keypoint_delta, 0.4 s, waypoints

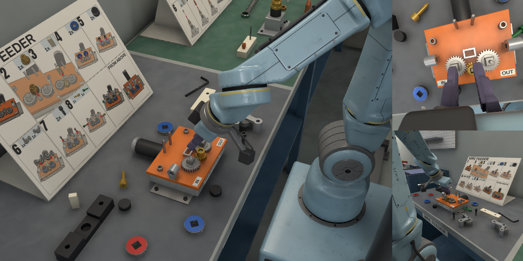R -19 595 639, -47 86 22, 42 0 91, 21. Camera 698, -2 66 75, 100 3 0

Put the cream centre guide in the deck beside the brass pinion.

R335505478570528453541528452
